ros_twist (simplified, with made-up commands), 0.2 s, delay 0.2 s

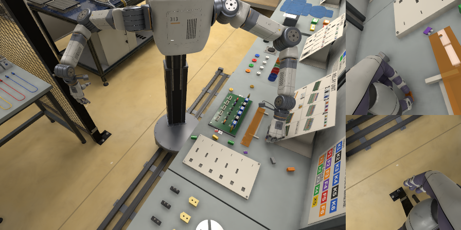R 62 -583 101, -66 24 -71, 67 -24 -70, 96, tips 15 -12 123, 21 106 124, 4 106 125, -13 107 122, -28 104 102. L 532 397 16, 0 1 -100, -89 46 1, 1, tips 15 -33 123, 17 -53 124, 7 -45 64, -10 -42 57, -22 -41 52. Base. Camera 984 -191 910, -62 9 -78, 17 99 -2

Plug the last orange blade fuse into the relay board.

right_twist: {linear: {x: 0.000, y: 0.000, z: 0.000}, angular: {x: 0.00, y: 0.00, z: 0.00}}
right_gripper: {position: 0.096}
right_thumb: {thumb_x: 0.000, thumb_y: 0.000, thumb_z: 0.000}
right_index: {index_x: 0.000, index_y: 0.000, index_z: 0.000}
right_middle: {middle_x: 0.000, middle_y: 0.000, middle_z: 0.000}
right_ring: {ring_x: 0.000, ring_y: 0.000, ring_z: 0.000}
right_little: {little_x: 0.000, little_y: 0.000, little_z: 0.000}
left_twist: {linear: {x: 0.084, y: -0.050, z: 0.000}, angular: {x: 0.02, y: -0.02, z: -1.05}}
left_gripper: {position: 0.000}
left_thumb: {thumb_x: 0.000, thumb_y: 0.000, thumb_z: 0.000}
left_index: {index_x: 0.000, index_y: 0.000, index_z: 0.000}
left_middle: {middle_x: 0.000, middle_y: 0.000, middle_z: 0.000}
left_ring: {ring_x: 0.000, ring_y: 0.000, ring_z: 0.000}
left_little: {little_x: 0.000, little_y: 0.000, little_z: 0.000}
cmd_vel: {linear: {x: 0.000, y: 0.000}, angular: {z: 0.00}}
